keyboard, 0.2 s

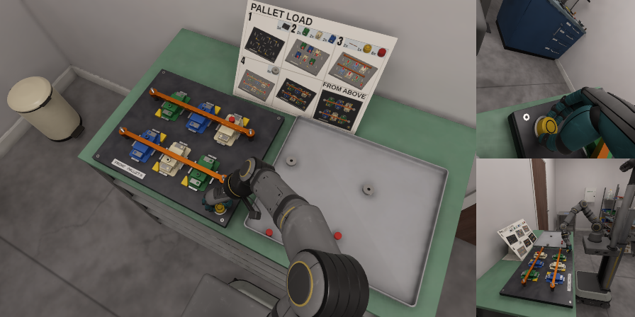R -105 826 258, 0 100 0, -100 0 -2, 21, tips 13 22 104, 20 56 105, 6 56 105. Base. Camera 869, -6 90 44, 100 7 0

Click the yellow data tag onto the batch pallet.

> r3 x15
